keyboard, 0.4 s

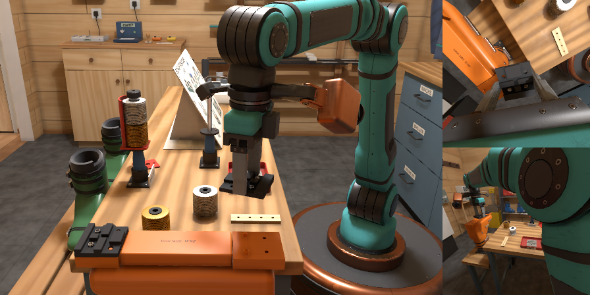R 45 290 591, 0 100 0, 35 0 93, 68. Camera 1292, 0 37 93, 100 -1 0

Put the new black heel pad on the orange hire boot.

> d21 f14 s69 q15 x10
